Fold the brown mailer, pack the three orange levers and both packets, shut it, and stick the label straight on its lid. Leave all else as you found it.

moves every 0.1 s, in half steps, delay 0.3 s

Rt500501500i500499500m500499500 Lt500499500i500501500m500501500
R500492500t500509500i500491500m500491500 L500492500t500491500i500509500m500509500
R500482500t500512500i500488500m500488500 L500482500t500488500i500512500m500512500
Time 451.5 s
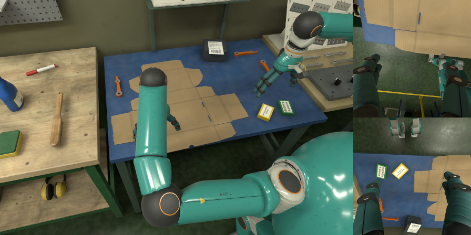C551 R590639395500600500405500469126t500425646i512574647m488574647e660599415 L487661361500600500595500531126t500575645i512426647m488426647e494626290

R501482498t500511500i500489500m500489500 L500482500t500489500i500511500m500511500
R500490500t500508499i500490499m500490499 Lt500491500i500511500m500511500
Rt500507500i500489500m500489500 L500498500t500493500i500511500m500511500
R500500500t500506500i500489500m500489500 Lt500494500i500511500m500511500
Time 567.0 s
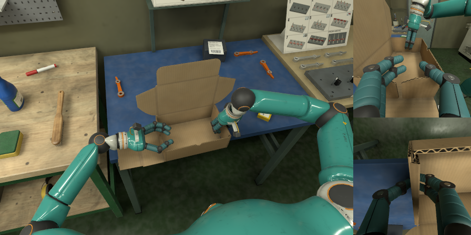C551 R549684383493597524403499475004t500493642i512514645m488514646e626640363 L494672364595517524524503403029t500524645i512474646m488480645e412670282

Rt500515492i500487495m500481492
hold
Rt500516491m500480492
Rt500514493i500489496m500482493
R505502504t500511495i500491497m500485494
Rt500508496i500493498m500487495
R505502504t500506497i500494498m500488496
Rt500505498i500495498m500489496
Rt500504498
Ri500496498m500489496
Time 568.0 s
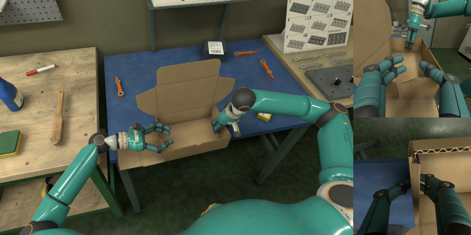C551 R549684383493597524403499475004t500493643i512515646m488514647e627640363 L494672364595517524524503403029t500524645i512474646m488480645e412670282

Rt500504498m500490496
Rt500503499i500496499
hold
Ri500496499
hold
Rm500490497
L500504503t500505501i500498501m500492502
L500482503t500515501i500489501m500483502
L521466509t500524501i500479501m500475502
Ri500498499m500491497 L557460518504500501500t500524500i500477500m500475500
Rm500492497 L586468529506500502500
Rt500503499i500499500m500493498 L604478535506498502500e531488577
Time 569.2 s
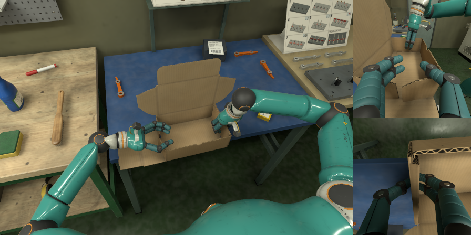C551 R549684383493597524403499475005t500492643i512515645m488514647e627639363 L494670365595518524524503403044t500531646i512469647m488470647e412668283

Rt500501499i500500501m500494498 L612486538506498505500
Rt500502499i500499500 L612486538506498505500
Rt500502499i500499500 L613494537505498504500
Rt500503499i500499499 L613506534502498504500
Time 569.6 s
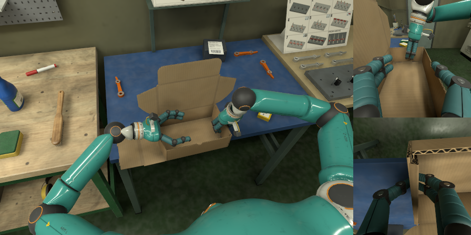C551 R550684383493597524403500475006t500492643i512515646m488514647e627639363 L513664371595518525524507403084t500551646i512450647m488450647e418666299

Rt500504498m500493497 L599518528
Rt500505498i500498499 L571526519e544502541
L540530510e527508518
Rm500492497 L516530505e513514503
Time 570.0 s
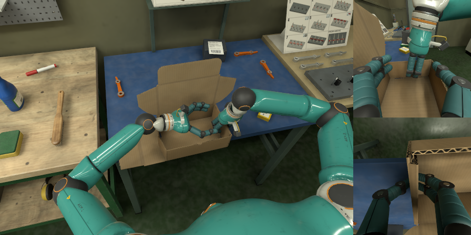C551 R549684383493597524403500475006t500491643i512515646m488514647e627639363 L537663379594520526524510404085t500552646i512449647m488449647e431665316

Rt500504499m500493498 L502526501e506516495
Rt500503499i500499500m500494498 L498526499e502516494
L499532502e503516492
L499540502e503518492
